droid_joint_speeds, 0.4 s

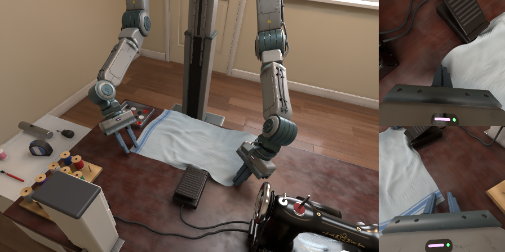R joints 29 -11 44 32 -56 105, 683 19 17, 29 60 -75, 90 -43 0, 28. L joints 27 19 48 41 -65 115, 671 400 16, 31 -30 -90, -70 -71 0, 2. Torso joints 884. Camera 1097 365 597, -70 -23 -68, -36 93 5

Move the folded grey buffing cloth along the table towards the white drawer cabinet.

[-0.04, -0.01, 0.06, -0.05, -0.01, 0.03, 0.87, 0.00, 0.00, 0.00, 0.00, 0.00, 0.00, 1.00, 0.000]
